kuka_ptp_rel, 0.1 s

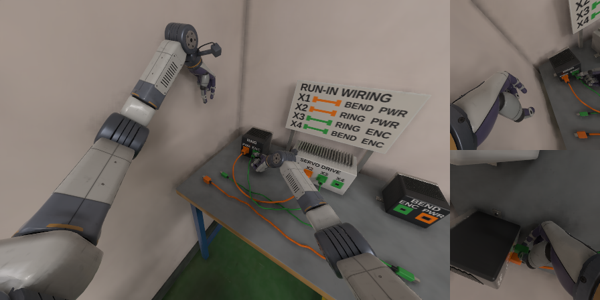R joints 56 -1 -36 47 46 -51 154, 791 47 49, 69 72 -8, -3 -8 -100, 3, tips 15 34 124, 16 60 126, 7 45 63, -10 43 56, -22 42 51. L joints 92 26 -42 58 52 -95 9, 716 264 367, 0 0 -100, -99 14 0, 23, tips 15 -21 125, 15 -73 126, 6 -44 74, -10 -40 66, -21 -39 59. Torso joints 688. Base. Head 16 36. Camera 132 25 555, 78 22 -59, 28 -96 0

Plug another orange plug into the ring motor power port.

R: PTP_REL {A1 0.38, A2 -0.28, A3 0.12, A4 -0.99, A5 0.29, A6 0.28, A7 -0.55}
R: GRIP(0.0)
R: SET_thumb({thumb_x 1.2, thumb_y -0.1, thumb_z 0.7})
L: PTP_REL {A1 0.02, A2 -0.05, A3 -0.02, A4 -0.16, A5 -0.02, A6 0.07, A7 -0.07}
